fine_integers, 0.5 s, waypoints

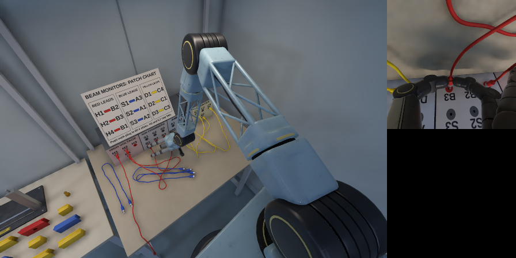R 785 -97 33, 63 6 -78, 7 99 13, 6, tips 0 -18 157, 30 125 156, 0 12 160, -30 126 156. Camera 142 217 952, 51 -42 -75, -64 -77 0
78507,-9660,3312,1403,24606,1264,629,0,-1756,15704,3035,12533,15634,0,1203,16026,-3034,12592,15584

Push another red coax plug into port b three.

79485,-9815,3669,1377,24607,1271,0,0,-286,14829,3034,12454,15711,0,-1257,14342,-3034,12794,15378
